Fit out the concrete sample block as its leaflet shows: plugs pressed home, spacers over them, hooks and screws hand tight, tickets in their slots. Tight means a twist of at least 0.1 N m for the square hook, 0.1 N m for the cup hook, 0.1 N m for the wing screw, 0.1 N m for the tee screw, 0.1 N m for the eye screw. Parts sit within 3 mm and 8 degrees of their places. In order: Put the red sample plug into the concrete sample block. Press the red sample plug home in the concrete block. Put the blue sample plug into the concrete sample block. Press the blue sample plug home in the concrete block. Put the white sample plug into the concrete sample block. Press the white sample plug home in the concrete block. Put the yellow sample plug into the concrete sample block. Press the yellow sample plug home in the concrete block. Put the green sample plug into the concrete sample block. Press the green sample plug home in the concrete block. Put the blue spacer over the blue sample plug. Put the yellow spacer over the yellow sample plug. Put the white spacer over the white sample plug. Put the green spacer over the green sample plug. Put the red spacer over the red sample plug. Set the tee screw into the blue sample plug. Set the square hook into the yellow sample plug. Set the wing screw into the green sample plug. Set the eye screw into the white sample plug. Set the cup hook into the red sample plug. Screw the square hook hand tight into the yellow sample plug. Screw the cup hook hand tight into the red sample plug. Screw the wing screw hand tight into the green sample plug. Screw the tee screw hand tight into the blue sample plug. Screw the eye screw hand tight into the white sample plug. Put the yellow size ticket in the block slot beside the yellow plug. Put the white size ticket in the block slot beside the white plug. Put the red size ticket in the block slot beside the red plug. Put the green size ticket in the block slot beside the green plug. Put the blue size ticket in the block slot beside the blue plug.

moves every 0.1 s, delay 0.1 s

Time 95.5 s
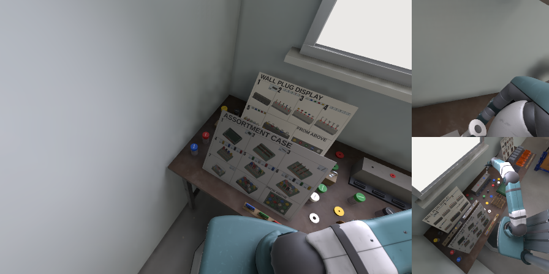C555 R733653294506599514600494502004t516532625i516557626m506545565e620574266

R500513499
R500514499
R499516499
R499520500
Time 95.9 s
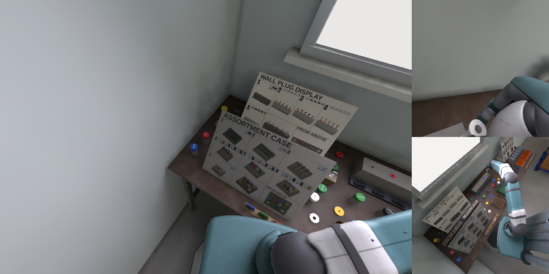C555 R733659294505599514600494503004t516532625i516557626m506545565e621577267

R500523500
R500522500
R499519500
R499510500
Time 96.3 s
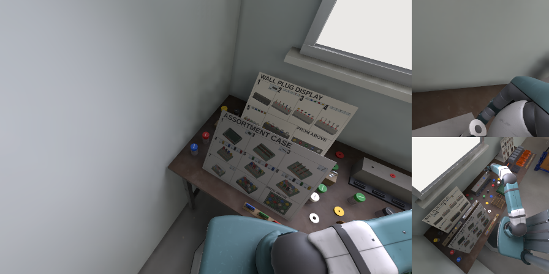C555 R733669294505599514600494503004t516532625i516557626m506545565e623582267

hold
R500501500t500507498
hold
Rt500505498i501495498
Rt500502500i500498500
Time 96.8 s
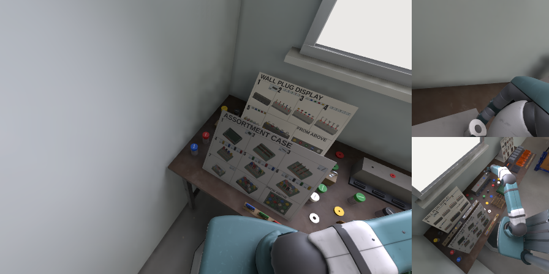C555 R733670294505599514600494503004t516532625i516557626m506545565e623582267

Rt500499500i500501500
Rt500497500i499503500
Rt500494500i499504499
Rt499488500i499512499m500500502
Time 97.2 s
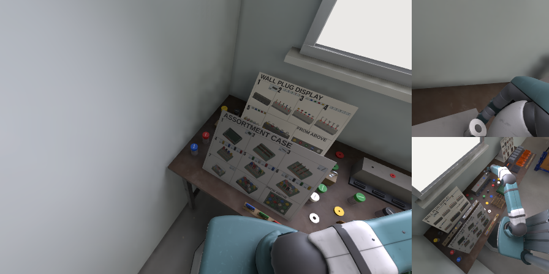C555 R733670294505599514600494503006t516532624i516560626m506545565e623582267

Rt499487500i500510499m500499506
Rt499488500i500506500m500499505
R500499500t499492500i500501500m500501504
R500492500m500500502
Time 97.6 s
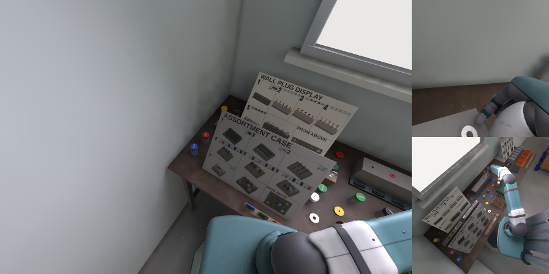C555 R733670294505599514600494503022t516521624i515570625m506544570e623582267

R501484500t499498500i500499500m500500502
R503483502498497498500t500505500m500500502
R507487504495493495500t500507500m500500502
R510492505493490492500
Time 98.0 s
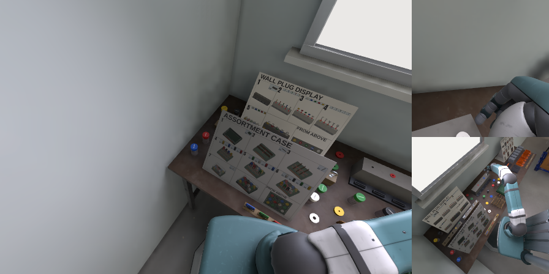C555 R734665294507599512599492506022t515520624i515570625m506544572e623580267

R511497504492490491500
R507506503494493493500m500499501
R503514502497497497500
R501515500499499499500
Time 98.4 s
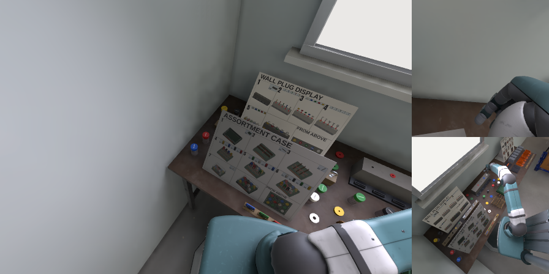C555 R738665296516599504597483520018t515524624i515570625m506544574e624583268

R501512499
R500510500
R499508501
hold
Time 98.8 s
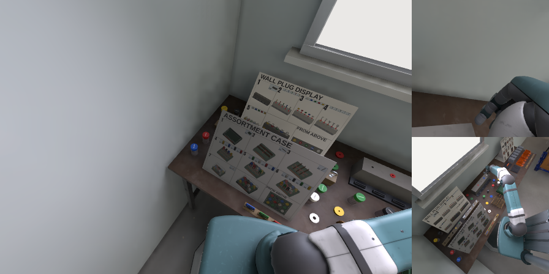C555 R739669296517598503596483520017t515524624i515570625m506543574e625585268

Rt501500501
Rt501499501
hold
R501505500t501498501
R501495501
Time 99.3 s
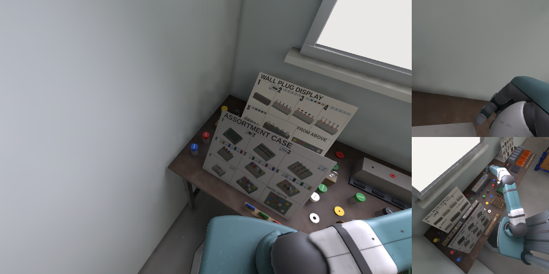C555 R738669295517599503596483520016t515525624i515570625m506543574e625585268

R498485503500499500500t501498501
R486477509495494501500
R471478515490488504500t500501500
R461487521486483506500
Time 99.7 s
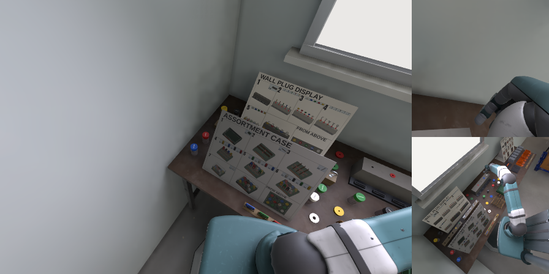C555 R732662299514599497594487530018t515524625i515570625m506543574e620576269

R456496524484479507500
R452500526483476507500
R451501528484475507500
R451501528484475507500
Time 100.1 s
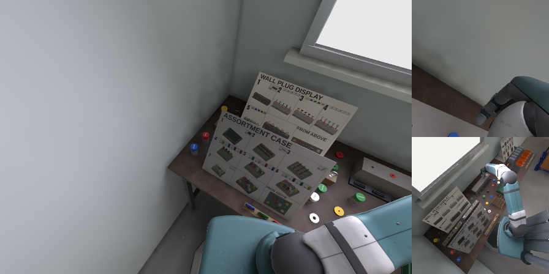C555 R712661309510597478579506561017t515524625i515570625m506543574e613566275

R451501527485474507500
R452500526485473507500
R453500525486473507500
R452501524487473506500
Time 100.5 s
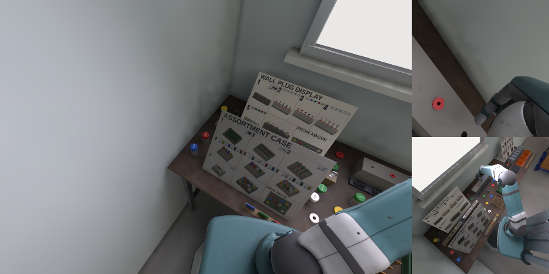C555 R692661319513591461548528583017t515524625i515570625m507543574e605560281

R451502522488473506500
R452502521488472506500
R453501521488472506500
R453500522489472506500
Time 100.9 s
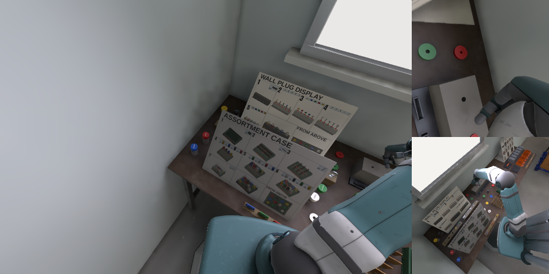C555 R672661328525585454508546588017t515524625i515570625m507543574e598555286

R453499523490472506500
R454500522490472506500
R456501521490471506500
R456503520491471506500
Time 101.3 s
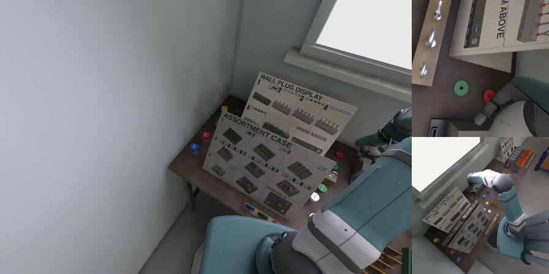C555 R653661337538581455468557576017t515524625i515570625m507543574e591553292

R457504519491471506500
R456504518492471506500
R456504517492472506500
R456504517492472507500
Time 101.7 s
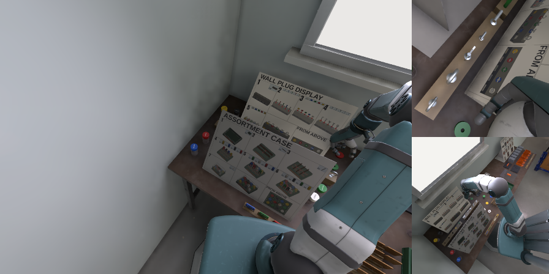C555 R634662346549580465435560547017t515524625i515570625m507543574e584552298

R456504517492471507500
R457504517493471507500
R458503517493472507500
R459503517493472507500
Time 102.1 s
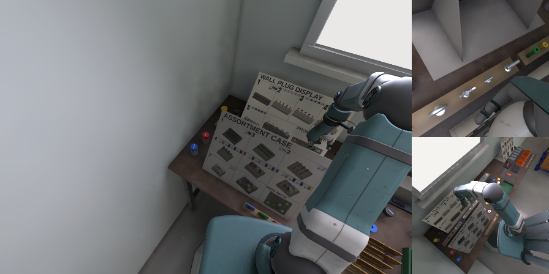C555 R615664354553582479417555507017t515524625i515570625m507543574e576554305

R460503516493471507500
R462504516493472508500
R463504517493472508500
R463504517493472509500
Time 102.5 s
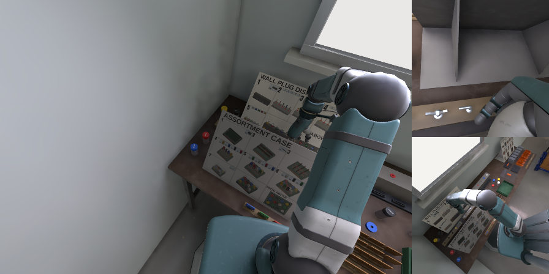C555 R597666362549587492417544465017t515524625i515570625m507543574e568557312

R461503517493472509500
R460504518493472509500
R460504519492473510500
R461504519492473510500
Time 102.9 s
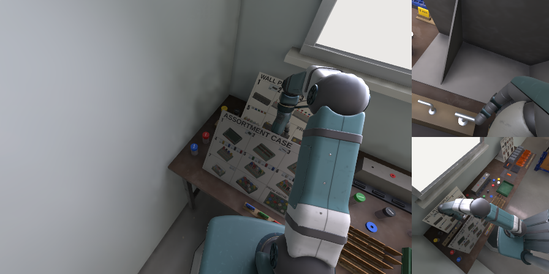C555 R579667371538593501435527429017t515524625i515570625m507543574e560564320

R462504518492473511500
R461503519492474511500
R460503521491475511500
R464508520492477511500
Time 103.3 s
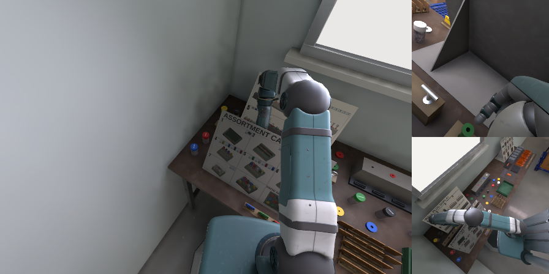C555 R561669380521598500466508406017t515524625i515570625m507543574e551576328

R472514516494482509500
R485517508496490505500
R496518503
R501511500
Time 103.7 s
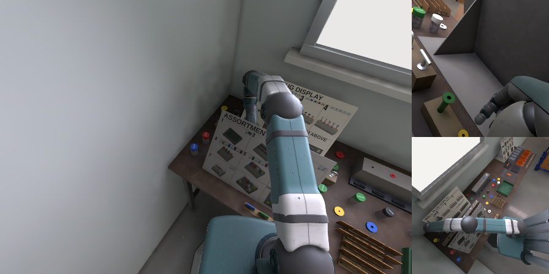C555 R552676384512599496482499402017t515524625i515570625m507543574e546588333

hold
R501500500
hold
hold
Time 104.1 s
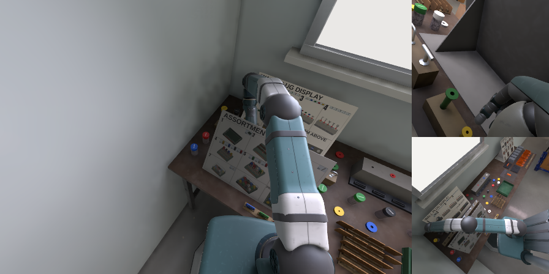C555 R553677384512599497482499402017t515524625i515570625m507543574e546588333

R501508495
R501515491
R500517493
R499516496
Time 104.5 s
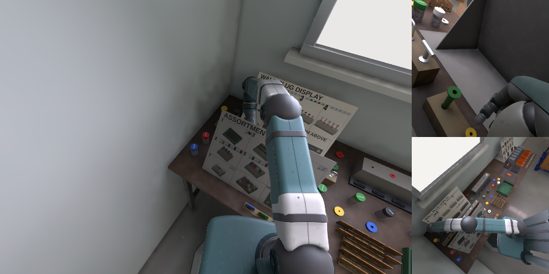C555 R553682382512599497482499402017t515524625i515570625m506543574e546589333

R499510498
R500503500
hold
hold
Rt500507499i500496500
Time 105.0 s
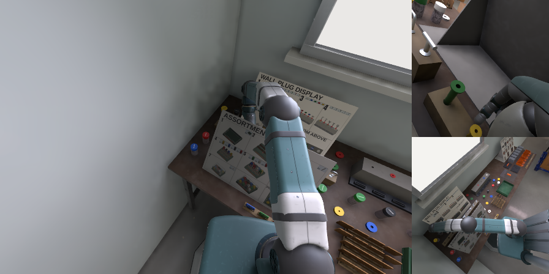C555 R553685381513599497482499402017t515524625i515570625m507543574e546590334

hold
R501500500i500496500
Rt500503500i500496500
Rt500502500i500496500
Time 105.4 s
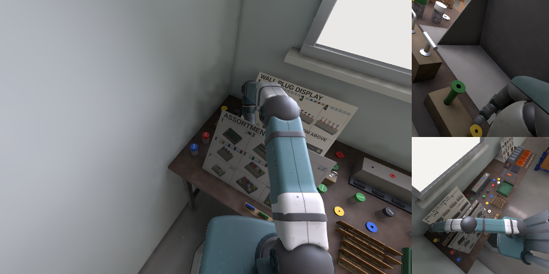C555 R553685381512599497482499402008t515531624i516565625m507543574e547590334

Rt500502500i500495500
Rt499503500i500495500
Rt499503500i500495500
Rt500503500i501495500
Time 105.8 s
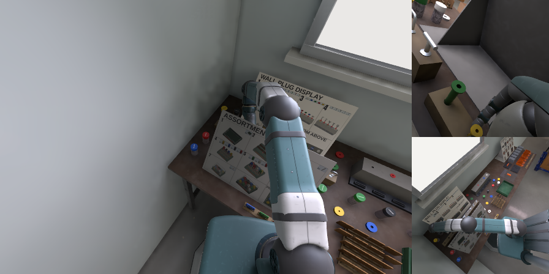C555 R553685381512599497482499402002t515534624i516559626m507543574e547590334

Rt500504500i500495500
Ri500495500
Rt500502500i500497499
Rt501505498i501493497m500500498
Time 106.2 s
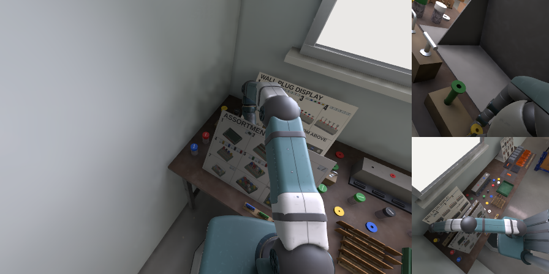C555 R553685381512599497482499402000t515535625i516556626m506543574e547590334

Rt501506498m500500497
Rt501508498i501493498m500500497
Rm500500497
Rm500500497
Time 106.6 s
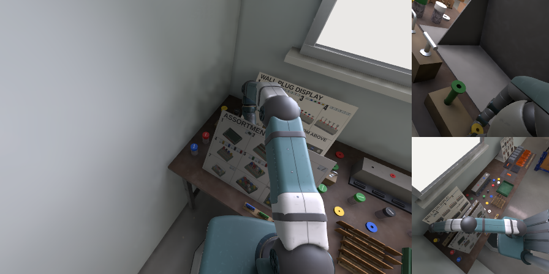C555 R553685381512599497482499402000t515536624i516555626m507543571e547590334

Rm500500497
hold
Rm500500497
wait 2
R500498500m500501498
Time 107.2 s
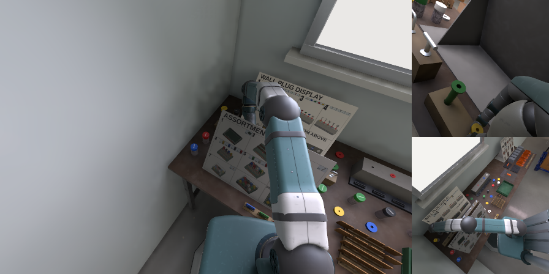C555 R553685381512599497482499402000t515536624i516555626m507543566e547590334

R500496499
R500492499
R500489499
R500485499
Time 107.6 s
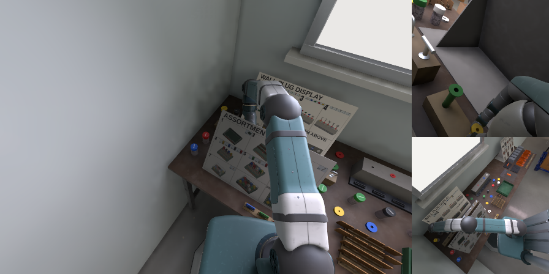C555 R553681381512599497482499402000t515536624i516555626m507545564e546587333

R500482499
R500483499
R501485500
R501492500
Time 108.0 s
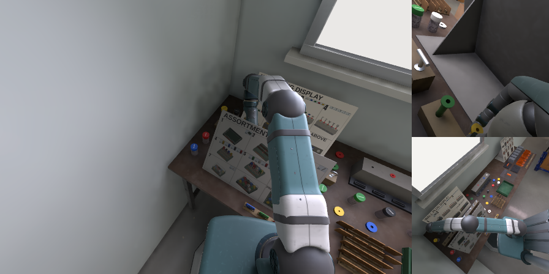C555 R553674381512599497482499402000t515536624i516555626m507545564e547583332

hold
hold
R500499500
R500496500e500495500
R500489500e500489500
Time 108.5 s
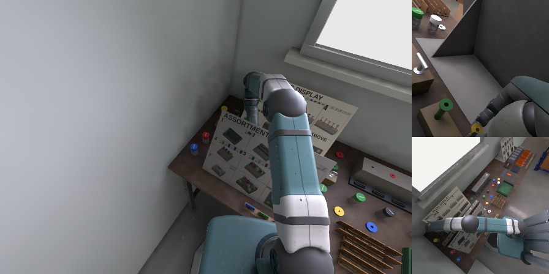C555 R553674381512599497482499402000t515536624i516555626m507545564e547582331

R500483500e500482500
R500477500e500477499
R500472500e500474499
R500472500e500474498
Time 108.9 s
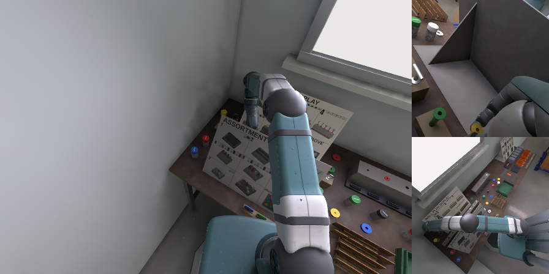C555 R553673381512599497482499402000t515536624i516555626m507545564e546582331

R500475500e500476499
R501478500e500477500
R501479500e500478500
R500479500e500478500
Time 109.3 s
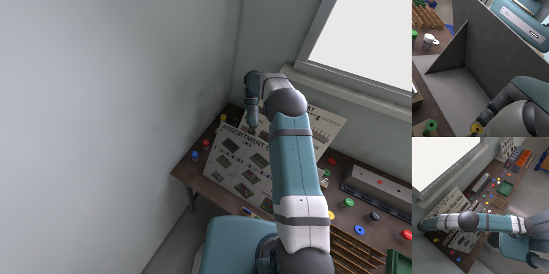C555 R553672381512599497482499402000t515536624i516555626m507545564e547582331

R500478500e500477500
R500480500e500478500
R500485500e500482501
R500492500
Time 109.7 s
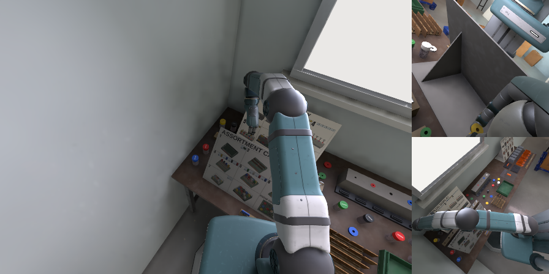C555 R553674381512599497482499402000t515536624i516555626m507545564e547583331

R500498500
hold
hold
hold
R505500495503506496500
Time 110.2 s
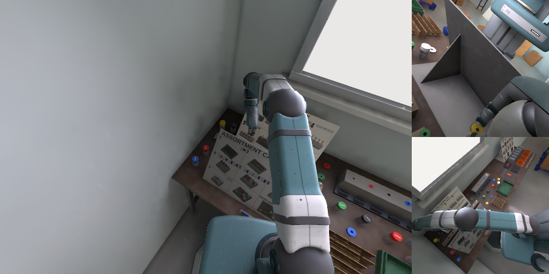C555 R553674381512599497482499402000t515536624i516555626m507545564e546583331

R510500490506512492500
R515500486508518489500
R519501484509523487500
R521501483509525487500
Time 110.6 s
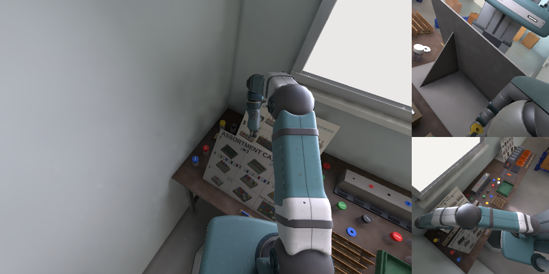C555 R558674376525597502462512408000t515536624i516555626m507545564e549573327

R521501483509526488500
R521501484510527488500
R522501486510528489500
R522501486509528490500
